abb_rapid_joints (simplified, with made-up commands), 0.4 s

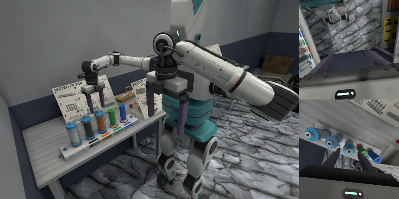R joints 98 68 -91 104 -85 95 111, 435 -362 1015, 0 0 -100, -97 -26 0, 72. L joints 110 38 -75 100 112 -114 68, 406 170 1186, 0 0 -100, 0 100 0, 128. Torso joints 400. Base. Camera 737 473 1516, -58 -66 -48, -75 67 -2
T_ROB_R: MoveAbsJ [98.4,68.3,-91.4,104.3,-85.4,95.3,111.1], v10, fine, tool0;
T_ROB_R: g_MoveTo 71.8;
T_ROB_L: MoveAbsJ [110.1,37.9,-74.8,99.6,112.0,-113.5,68.5], v10, fine, tool0;
T_ROB_L: g_MoveTo 128.0;
Set_torso [400.0];
Set_base [0.0,0.0,0.0];

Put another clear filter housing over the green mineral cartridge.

T_ROB_R: MoveAbsJ [98.9,67.9,-89.7,103.8,-84.7,97.3,94.4], v40, fine, tool0;
